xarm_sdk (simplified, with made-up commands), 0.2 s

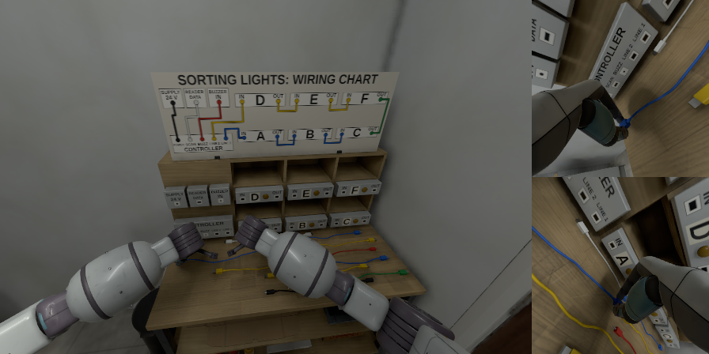R 732 -20 52, 9 -46 -88, 98 19 0, 2, tips 21 42 153, 24 74 155, 9 56 78. L 674 333 51, -6 47 -88, -99 -13 0, 2, tips 22 -42 153, 24 -73 156, 9 -56 78. Base. Head 0 29. Camera 157 0 695, 88 0 -48, 0 -100 0
right.set_servo_cartesian([732.5, -19.6, 52.0, 180.0, 28.0, 100.9])
right.set_gripper_position(15)
right.move_thumb(21.5, 42.4, 153.1)
right.move_index(23.9, 73.6, 155.1)
right.move_middle(8.9, 56.1, 78.0)
left.set_servo_cartesian([674.2, 333.2, 50.6, -179.9, 28.2, -82.3])
left.set_gripper_position(16)
left.move_thumb(22.3, -41.7, 153.4)
left.move_index(23.8, -72.7, 155.9)
left.move_middle(8.8, -55.9, 78.4)
base.move(0.0, 0.0, 0.0)
head.move(-0.1, 28.7)

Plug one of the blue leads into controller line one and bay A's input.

right.set_servo_cartesian([732.5, -21.7, 55.0, 180.0, 28.0, 100.9])
right.set_gripper_position(0)
right.move_thumb(22.9, 51.9, 150.4)
right.move_index(25.5, 63.7, 152.0)
right.move_middle(8.9, 56.2, 77.9)
left.set_servo_cartesian([674.7, 332.1, 51.5, -180.0, 27.7, -85.3])
left.set_gripper_position(2)
left.move_thumb(24.6, -53.5, 149.8)
left.move_index(25.5, -59.1, 151.7)
left.move_middle(8.8, -56.0, 78.3)
